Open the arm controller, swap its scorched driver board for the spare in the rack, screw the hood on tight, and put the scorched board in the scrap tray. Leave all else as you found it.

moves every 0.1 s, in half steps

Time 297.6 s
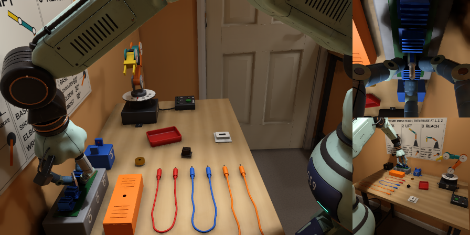C526 R441586364498596529413484546020t500483646i517510646m485509646e519489361

R497496503
R500496500i494496498m505498499
hold
R500502498m506498498
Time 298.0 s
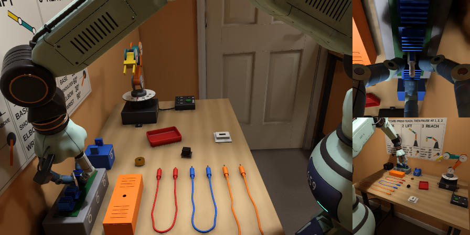C526 R441586364498596529413484546021t500483646i517510646m484509647e520488361

R500504500i493496497
R500504500
hold
R500502502m507497497
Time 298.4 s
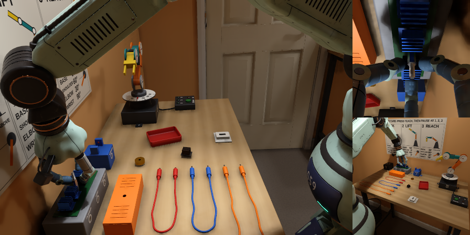C526 R441586364498596529413484546020t500483646i517510646m485509646e520489361

R501500504
hold
R502500502
R503498503
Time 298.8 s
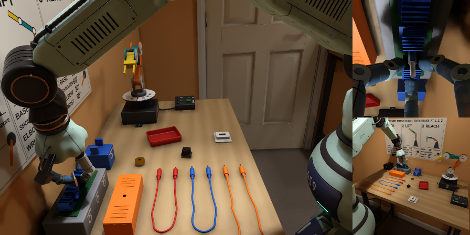C526 R441586364498596529413484546020t500483646i517510646m485509646e520488361

R502496500
R500498500
R498502500
hold
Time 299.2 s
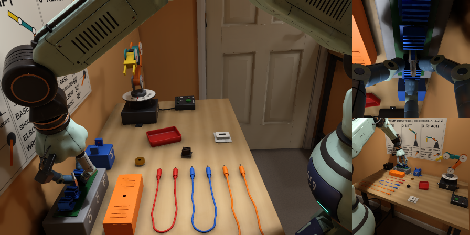C526 R442586364498596529413484546020t500483646i517510646m485509646e520488361

R500502500
R500502500
R500504500
Ri492496496
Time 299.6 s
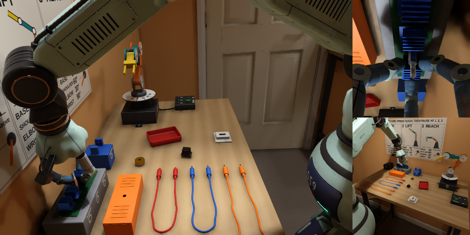C526 R442586364498596529413484546020t500483646i517510646m485509646e520488361

hold
R500502498
R502500498
R502498498
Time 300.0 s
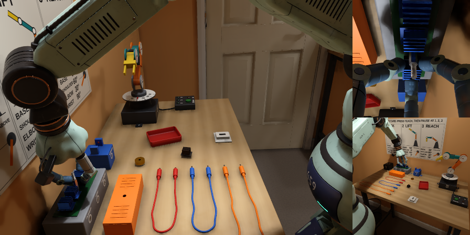C526 R442586364498596529413484546020t500483646i517510646m485509646e520488361

R500500500
R500502500
R500504500
hold
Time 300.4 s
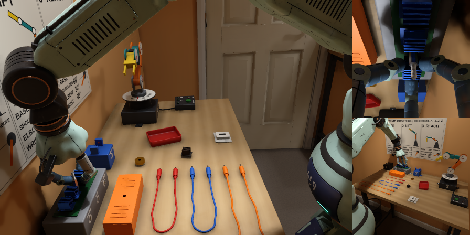C526 R442587364498596529413484546020t500483646i517510646m485509646e520488361

R500504500
hold
R500500498
hold
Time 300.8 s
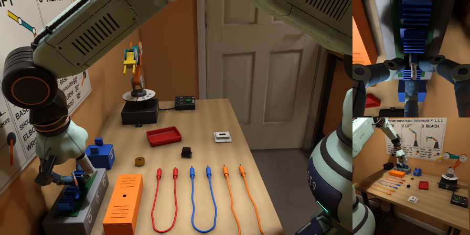C526 R442586364498596529413484546020t500483646i517510646m485509646e520488361

hold
R500502500
R500504500
hold
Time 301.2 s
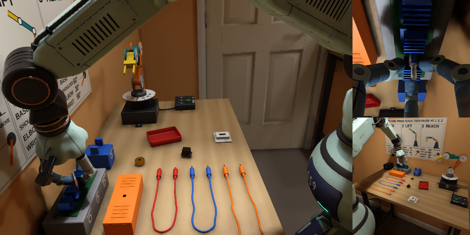C526 R442587364498596529413484546020t500483646i517510646m485509646e520488361

R500504498
hold
R500502500
hold
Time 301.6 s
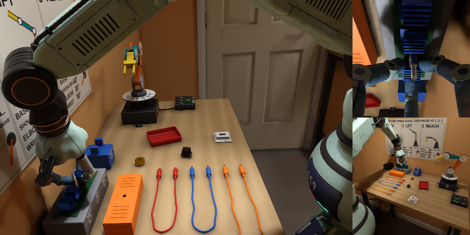C526 R442587364498596529413484546020t500483646i517510646m485510646e520488360

hold
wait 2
R496502499502498500500
R494502501
R494500501500500500500
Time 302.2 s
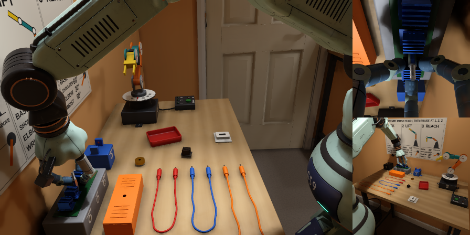C526 R441587364498595530412483545020t500483646i517510646m485509646e519489360

R498498502
R502500500
hold
R500502500t500503499i493497497m506498498
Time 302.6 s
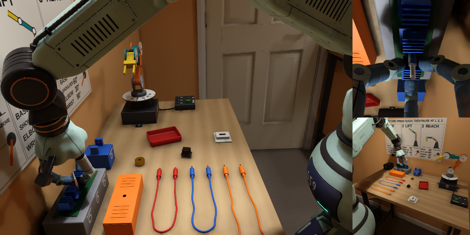C526 R441587364498595530413484546020t500483646i517510646m485509646e520489360

hold
R498504502
hold
R497500503t500504499i492496497m507498498
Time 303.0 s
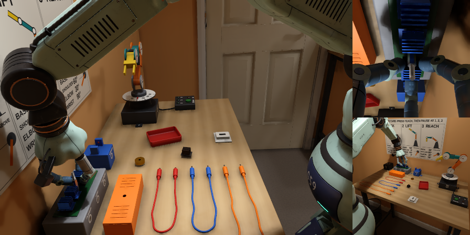C526 R441587364498595530413484546020t500483646i517510646m484509646e519489360

R499498504
R500500502
R500502500
R500504500
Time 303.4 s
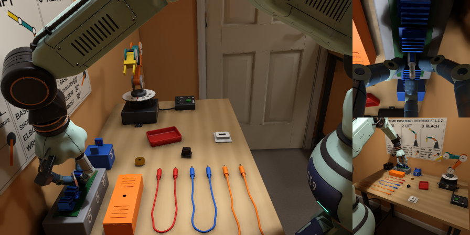C526 R441586364498595530413484546020t500483646i517510646m485509647e519489360

hold
R500504502
R501502504
R502500502
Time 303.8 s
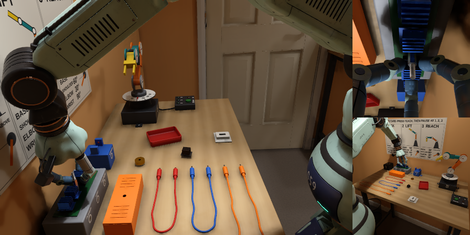C526 R441587364498595530413484546020t500483646i517510646m485509647e520489361

hold
R500502500
R500504502
R500504502
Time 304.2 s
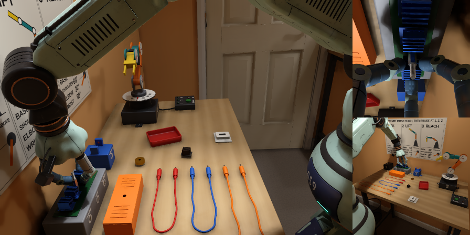C526 R441587364498595530413484546020t500483646i517510646m485509647e520489361

R502502502
R502500502
hold
R500502500
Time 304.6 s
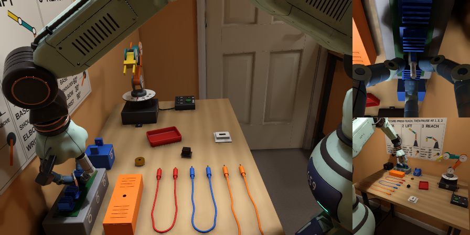C526 R442586364498595530413484546020t500483646i517510646m485509647e520488361

R500504500
hold
R502504502
R504502501i493496497m507497496
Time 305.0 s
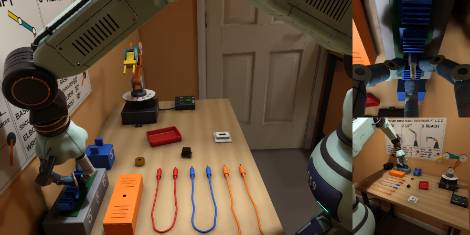C526 R442587364498595530413483546020t500483646i517510646m485510647e520488361

R502500500
R500502500
hold
hold
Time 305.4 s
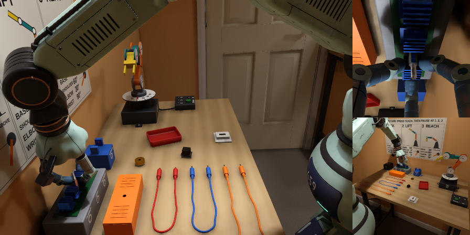C526 R442587364498595530413484546020t500483646i517510646m485509646e520488361

R500504502
R500504500
R502500498
R502500500
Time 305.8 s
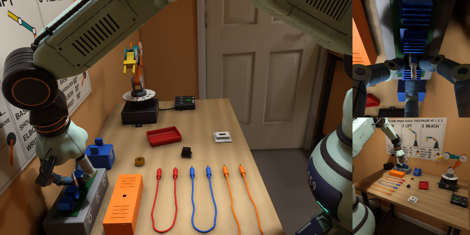C526 R442587364498595530413484546020t500483646i517510646m485510646e520488360

hold
R500502500
R500504500
hold
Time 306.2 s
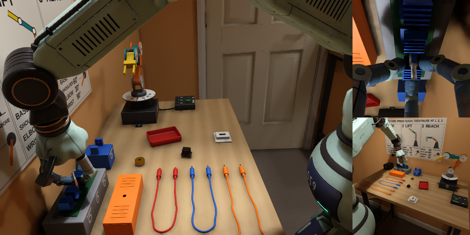C526 R442587364498595530413483546020t500483646i517510646m485509646e520488360

hold
R500500498i492497497m506497498
hold
hold
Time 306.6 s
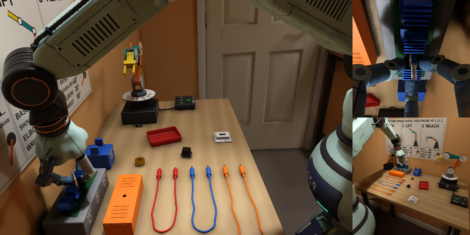C526 R442587364498595530413484546020t500483646i517510646m485510646e520488360

R500502500
hold
R500504500
R498502500
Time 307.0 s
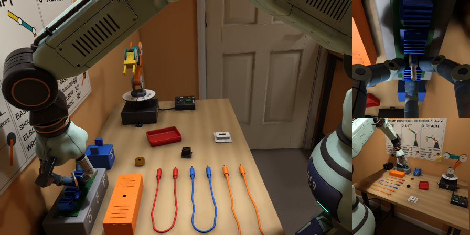C526 R442587363498595530413483546020t500483646i517511646m485510646e520488360

R496500499
R498500500i491496496
hold
R500502500
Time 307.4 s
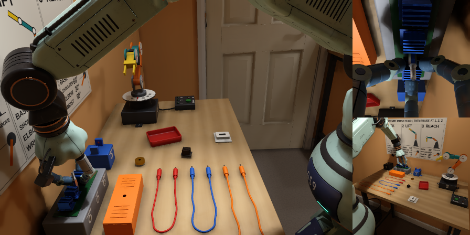C526 R442587364498595530413484546020t500483646i517511646m485509646e520489360

R500504500t500502499i493496497m506498498
hold
R498502500t500503498i492496496m507498497
R496500499
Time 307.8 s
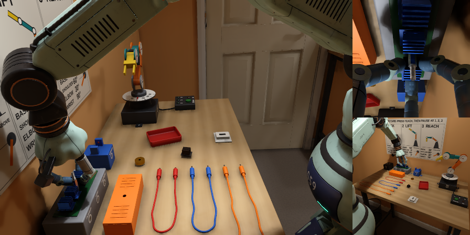C526 R441587363498595530413484546020t500483646i517510646m485509646e520489360

R498500500
hold
R500502500t500502500i494497498m505499499
R500504500
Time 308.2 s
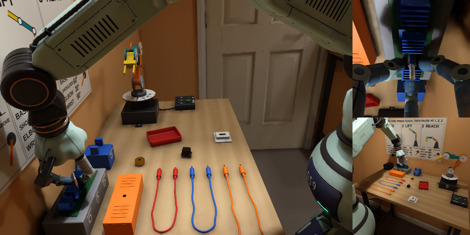C526 R441587364498595530413484546020t500483646i517510646m485509646e519489360

Ri493497497
R498504500i492496496m506498498
R497502503t500503499i491496496
R500500502m507498497
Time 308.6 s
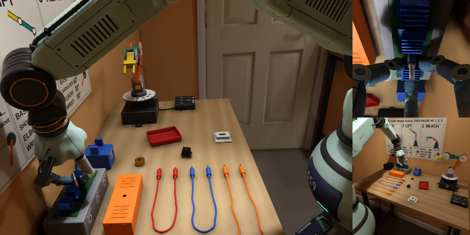C526 R441587364498595530413484546020t500483646i516510646m485509646e519489360

hold
Ri492496496
R500502500
R500504500
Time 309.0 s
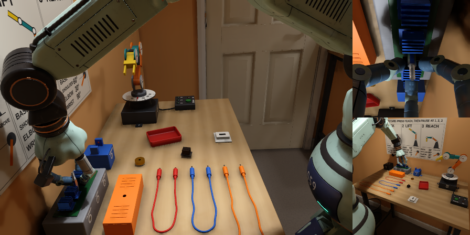C526 R441587364498595530413484546020t500483646i517510646m485509646e519489360

R500504502
R499500504
R500500502
R500502500
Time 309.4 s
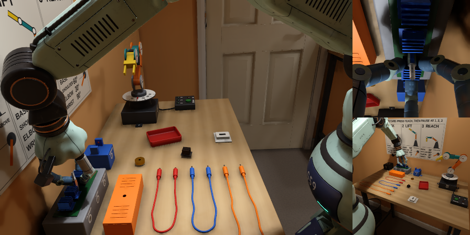C526 R441587364498595530413484546020t500483646i517510646m485509646e519489360

hold
R500504500
hold
R502502502
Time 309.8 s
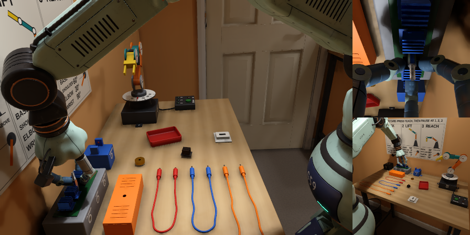C526 R441587364498595530413484546020t500483646i517510646m485509646e519489360

R502500502
hold
R500500502
R502498502
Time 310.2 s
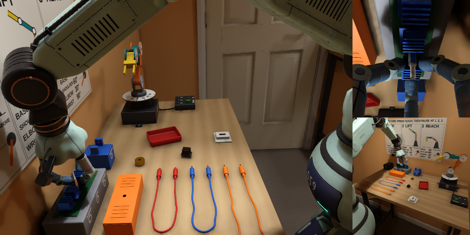C526 R442587364498595530413484546020t500483646i517510646m485509646e520489360

hold
R500502500
hold
R500504500
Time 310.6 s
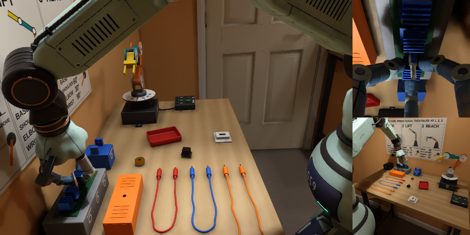C526 R442587364498595530413484546020t500483646i517510646m485509646e520488360

hold
hold
R498502502
R500500502
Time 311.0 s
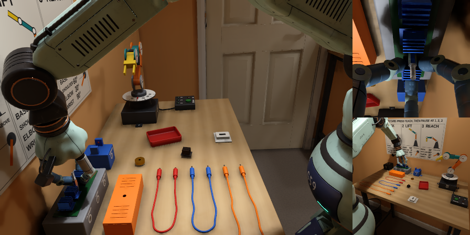C526 R442587364498595530413484546020t500483646i517510646m485509646e520489360

R502498500
R502500500
R500502500
R500504500
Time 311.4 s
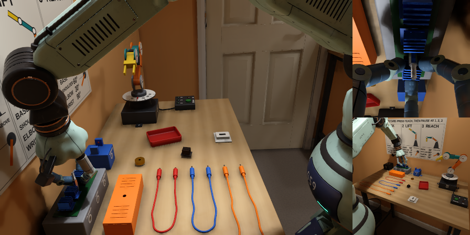C526 R442587364498595530413483546020t500483646i517510646m485509646e520488360

hold
R500504502
R500502502
R498500502t501504498i492497497m506498498
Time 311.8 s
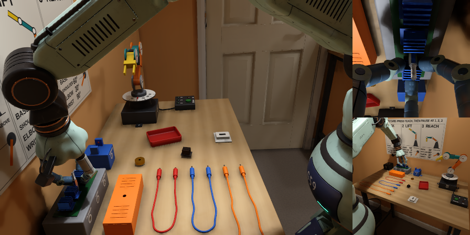C526 R442587364498595530413484546020t500483646i517510646m485509646e520489360

R500500500
R500502500
hold
hold
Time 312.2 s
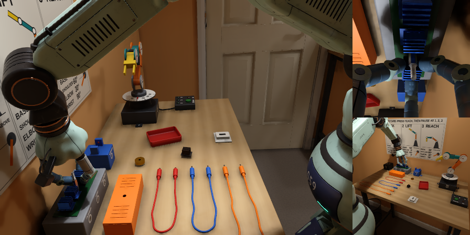C526 R442587364498595530413484546020t500483646i516510646m485509646e520489360

R500498500
hold
R500496500500494502500
R502498500497486503500
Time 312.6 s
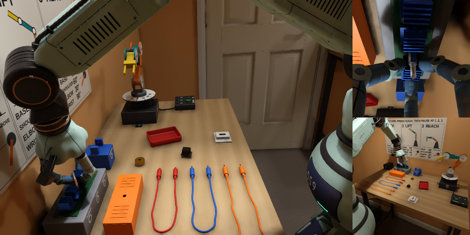C526 R442586364496595529411483543020t500483646i516511646m484509646e520488361

R504498501497484505500
R503498503497486505500
R502500500498490502500
hold
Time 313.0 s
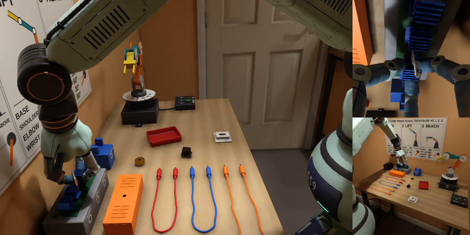C526 R442586364491596527408481535020t500483646i516511646m484509646e522484362

R500500500500500500500
hold
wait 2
R498500500500498500500i492495497m507499498
R498500500500496500500
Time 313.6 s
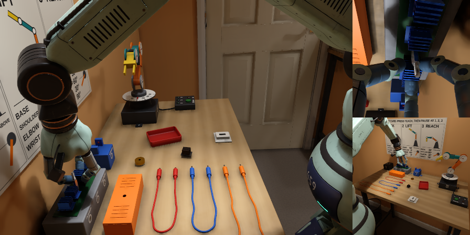C526 R442586364491596527408481535020t500483646i516510646m484509646e522484362

hold
hold
R500502500
hold
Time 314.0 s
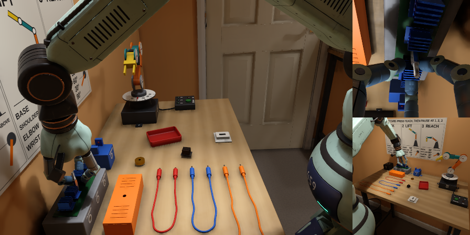C526 R442586364491596527408481534020t500483646i516510646m484509647e522484362

R500502500
R500502500t500503499m508499497
hold
R500502500
